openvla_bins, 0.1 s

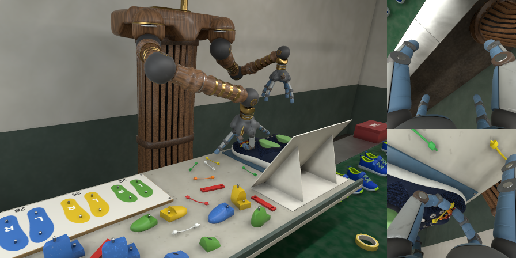R 239 76 1369, 2 74 67, -44 -60 67, 13, tips 0 -17 163, 144 0 160, 0 16 163, -145 0 158. L 544 -206 1824, -5 95 31, -79 15 -60, 195, tips 0 110 179, 110 0 179, 0 -110 179, -110 0 179. Base. Camera 557, 4 -95 -31

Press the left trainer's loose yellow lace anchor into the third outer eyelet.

128 129 129 128 128 128 18 128 128 128 128 128 128 128 128 128 128 128 128 128 128 128 128 128 128 255 128 128 128 128 128 128 128 128 128 128 128 128 128 128 128
